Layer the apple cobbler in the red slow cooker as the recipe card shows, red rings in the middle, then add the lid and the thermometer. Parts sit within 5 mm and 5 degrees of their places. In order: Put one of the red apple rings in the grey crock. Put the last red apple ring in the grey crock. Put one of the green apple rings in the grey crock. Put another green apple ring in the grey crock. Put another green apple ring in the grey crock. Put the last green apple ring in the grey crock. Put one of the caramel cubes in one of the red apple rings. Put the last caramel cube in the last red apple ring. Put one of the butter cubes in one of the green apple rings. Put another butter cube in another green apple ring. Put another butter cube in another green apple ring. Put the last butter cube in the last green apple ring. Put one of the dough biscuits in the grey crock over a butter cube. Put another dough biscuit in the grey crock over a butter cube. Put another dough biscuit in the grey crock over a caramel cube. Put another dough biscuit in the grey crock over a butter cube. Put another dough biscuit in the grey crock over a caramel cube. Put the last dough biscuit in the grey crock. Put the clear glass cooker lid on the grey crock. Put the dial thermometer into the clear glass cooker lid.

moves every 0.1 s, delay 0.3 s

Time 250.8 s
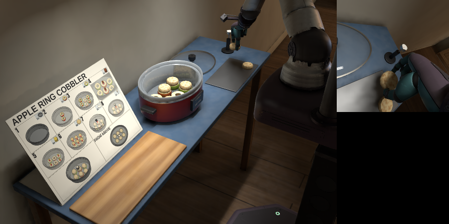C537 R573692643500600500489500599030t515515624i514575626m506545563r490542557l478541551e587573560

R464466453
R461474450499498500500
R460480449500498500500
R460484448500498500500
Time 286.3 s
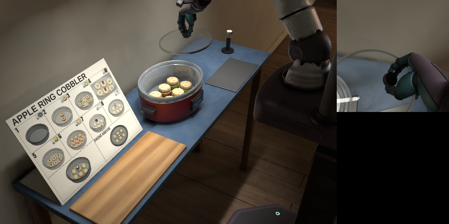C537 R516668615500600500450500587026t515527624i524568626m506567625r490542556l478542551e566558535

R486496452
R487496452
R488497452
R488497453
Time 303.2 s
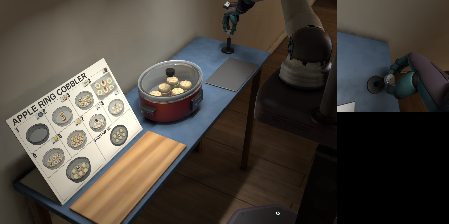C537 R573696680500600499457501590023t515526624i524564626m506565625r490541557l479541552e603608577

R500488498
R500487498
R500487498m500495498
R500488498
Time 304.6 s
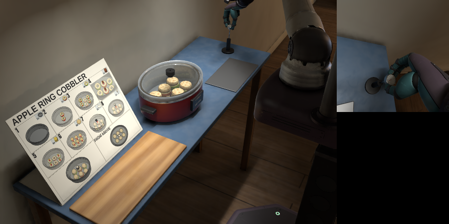C537 R573689680500600499457501590023t515526624i523564625m506564625r490543556l478542551e603603576

R500476498
R500474498
R501474498
R501472498
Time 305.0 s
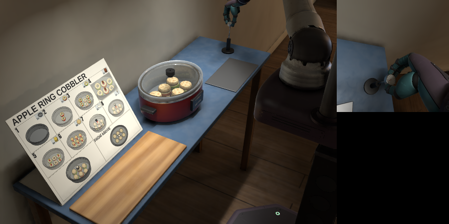C537 R572683680500600500457500590023t515526624i523564625m506564625r490543556l478542551e603600575

R501470498
R500466497
R497459494
R494454488
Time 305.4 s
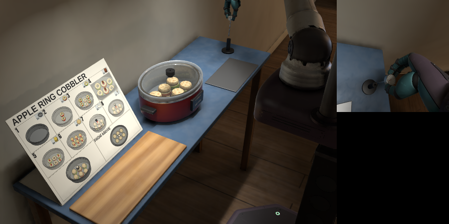C537 R573675679500600499457501590023t515526624i523564625m506564625r490543556l478542551e603595573

R489451480500498500500
R484453471500497500500
R479461462500496500500
R474470455500496500500
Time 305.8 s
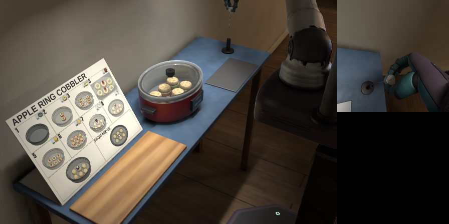C537 R571662677500600500457500590023t515526624i523564625m506564625r490543556l478542551e602587570

R471479450500495500500
R469485447500495500500
R468489446500495500500
R468492447500495500500
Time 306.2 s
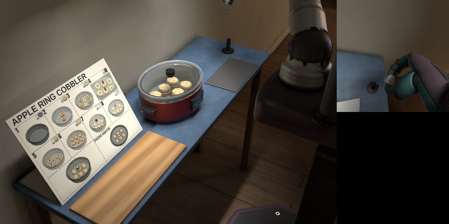C537 R564652665500600500453500588023t515526624i523564625m506564625r490543556l478542551e601572561

R468493447500495500500
R468493448499495500500
R468494447499495500500
R467495446499494500500
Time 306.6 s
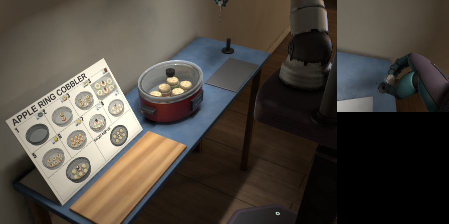C537 R553649649500600500448500586023t515526624i523564625m506564625r490543556l478542551e599562551

R467497446500494500500e493480473
R466498445500494500500e492482472
R465497444500495500500e490482472
R464497443500495500500e487483470
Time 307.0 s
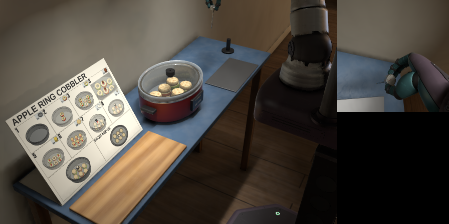C537 R543648633500600500443500582023t515526624i523564625m506564625r490543556l478542551e596554542

R464497443500495500500
R466498444499495500500
R466499444499495500500
R467499445499495500500
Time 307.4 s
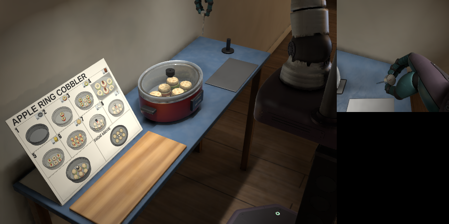C537 R532647615500600500439500579023t515526624i523564625m506564625r490543556l478542551e593549533

R467500445500495500500
R468500446500495501500
R467501448500495500500
R467502448500495500500
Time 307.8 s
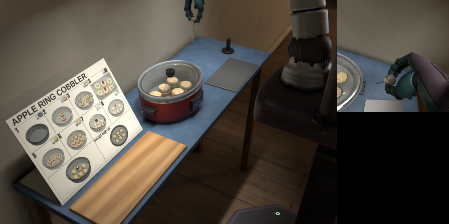C537 R521647598500600500435501576023t515526624i523564625m506564625r490543556l478542551e588545524

R465501448500494500500
R466501447500495500500
R469502449500495501500
R473506454500496500500
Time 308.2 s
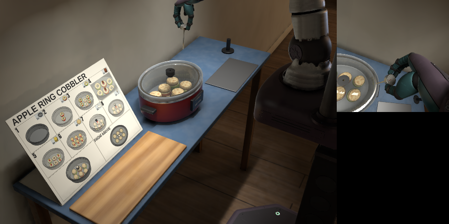C537 R510648582500600500431500572023t515526624i523564625m506564625r490543556l478542551e583543516

R480512465
R486516476500498500500
R493514487
hold
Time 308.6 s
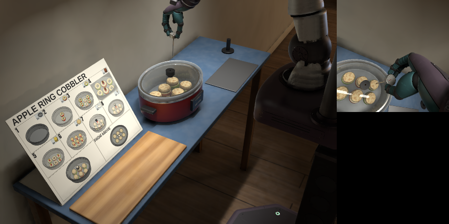C537 R501649568500600500427500569023t515526624i523564625m506564625r490543556l478542551e579543510

hold
hold
hold
hold
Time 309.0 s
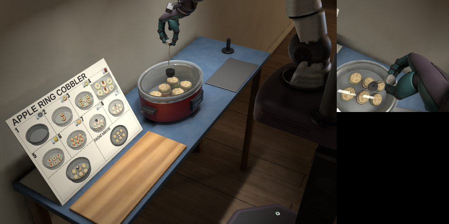C537 R499653565500600500427500568023t515526624i523564625m506564625r490543556l478542551e575543509

hold
R502500501
hold
R502500501
Rt501511497i500496499m499496499
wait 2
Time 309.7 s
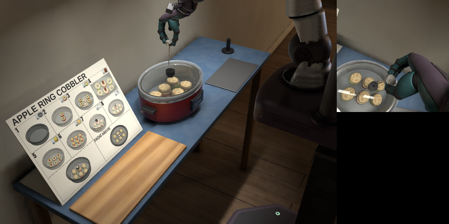C537 R499653565500600500427500568023t515526624i523564625m506564625r490543556l478542551e575544509

R501501500
R501502499500500499500
R501504499499500498500
R501504499499500497500
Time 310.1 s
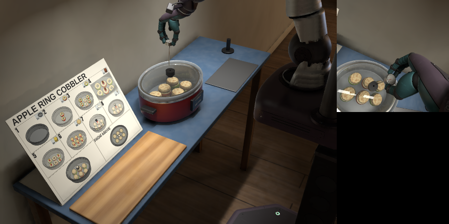C537 R499653565500600500427500568022t516527624i524565625m505565626r490543556l478542551e575544509

R501505500499500497500
R501504500
R501504500500500498500
R501504500
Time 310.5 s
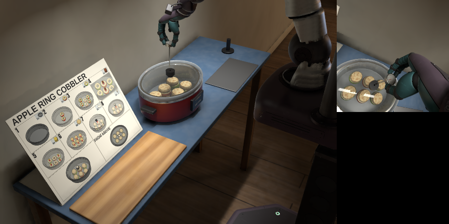C537 R499655565503600499427503568022t516527624i524565625m505565626r490543556l478542551e574544510

hold
R501502499t501509498i499494499m501495498
hold
hold
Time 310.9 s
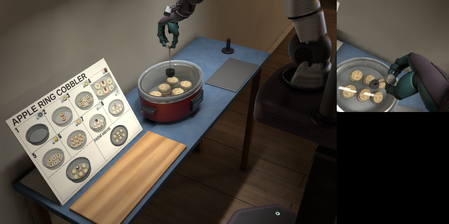C537 R499656565505600499427504568022t516527624i524565625m505565626r490543556l478542551e573545510

hold
R501500500
R501500500500500501500
R502500500
R503501500500500502500
R503501500
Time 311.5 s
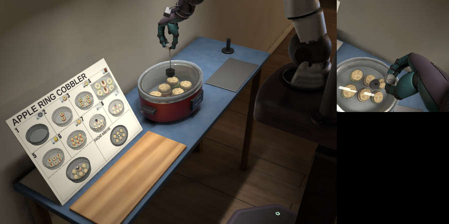C537 R499657564505600499427504568023t516527624i524565626m507565626r490543556l478542551e572545510

R502502500
R502502499500500501500
R502503499
R502503499
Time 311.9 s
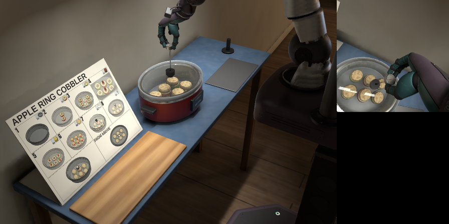C537 R499657564503600499427503568023t516527624i524565626m507565626r490543556l478542551e573545510

R501503500
R501503500
R501503501
R501499500
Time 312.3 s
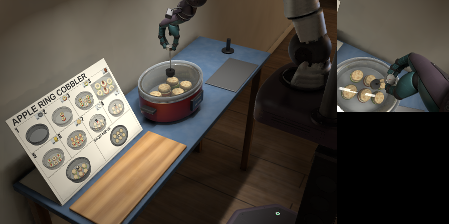C537 R499658564502600499427502568023t516527624i524565626m507565626r490543556l478542551e572545510

hold
R502499500
hold
hold
hold
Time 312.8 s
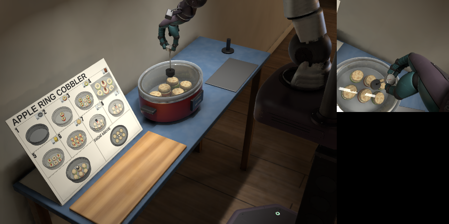C537 R499658564503600499427502568022t516527624i524565626m507565625r490543556l478542551e572545511

hold
R501499501
R500499501
R500499502
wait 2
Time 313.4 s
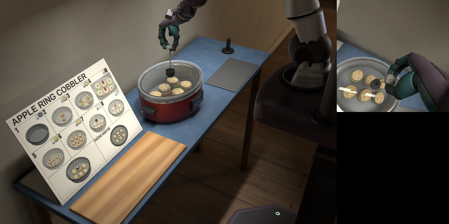C537 R499658564502600499427502568023t516527624i524565626m507564625r490543556l478542551e572545511

R501500501
R501501500
R501502500
R501502500
R502502500
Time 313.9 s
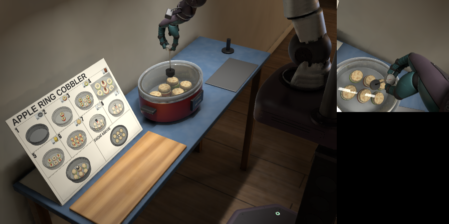C537 R499659565503600499427502568023t516527624i524565626m507564625r490543556l478542551e572545511

R502503500
R502503500
R501504500
R501505500
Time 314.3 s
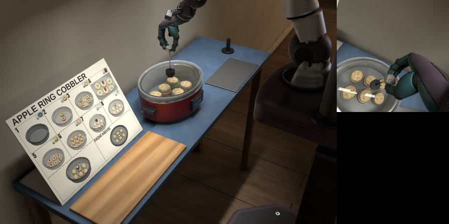C537 R499659565502600499427502568023t516527624i524565626m507565625r490543556l478542551e571545511

R501505500i498494498
R501503500
hold
hold
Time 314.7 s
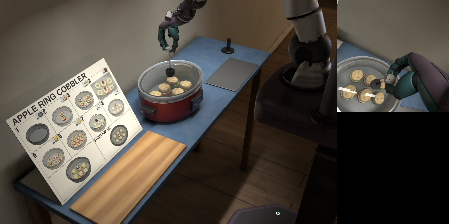C537 R499661565503600499427502568023t516527624i524565626m507564625r490543556l478542551e570546512

hold
R501501500
R501504499
R502506499
R502507499
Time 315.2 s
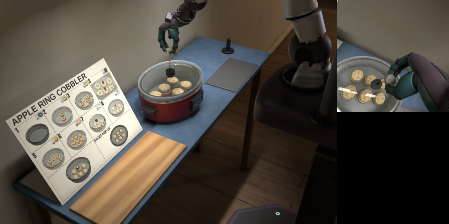C537 R499662565503600499427502568023t516527624i523565625m507564625r490543556l478542551e569546512

R502507500
R501507500
R501507500
R501507500
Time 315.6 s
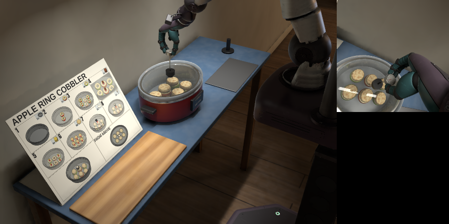C537 R499664565503600499427503568023t516527624i523565625m507564625r490543556l478542551e568547512

R501507500
R501508500
R501507500
R501507500
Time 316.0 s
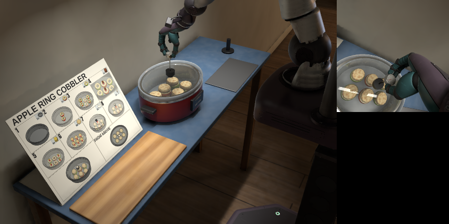C537 R499666565503600499427503568023t516527624i523565625m507564625r490543556l478542551e566548512

R502507500
R502508500
R502508500
R502507500
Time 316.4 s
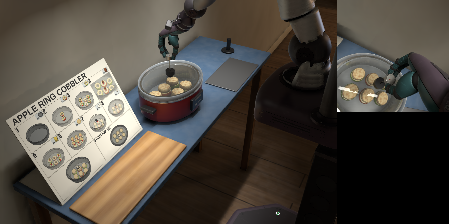C537 R499669565503600499427503568023t516527624i523565625m507564625r490543556l478542551e564549512

R502507500
R501507500
R501507500
R501507500
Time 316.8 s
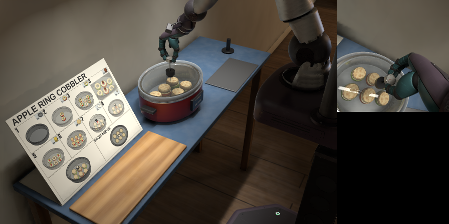C537 R499671565503600499427502568023t516527624i523565625m507564625r490543556l478542551e562550513

R501507500
R501507500
R501508500
R501508500
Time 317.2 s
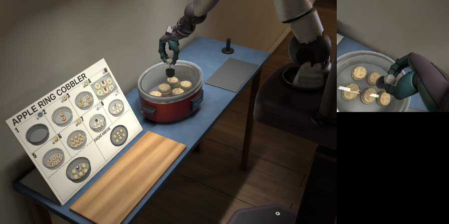C537 R499674565502600499427502568023t516527624i523565625m507564625r490543556l478542551e560551513

R501507500
R501506500
R501505500
hold
